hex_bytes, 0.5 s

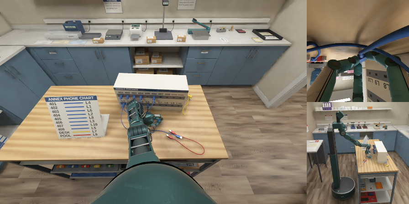R 45 752 454, 74 62 26, 2 -41 91, 13, tips 0 -4 152, 22 13 153, -13 7 152. Base. Head 0 50. Camera 774, 0 77 64, 100 0 0

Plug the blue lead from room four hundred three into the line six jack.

800800800800800800FFF8007B17EB78C7C07CE800800800800800800800800
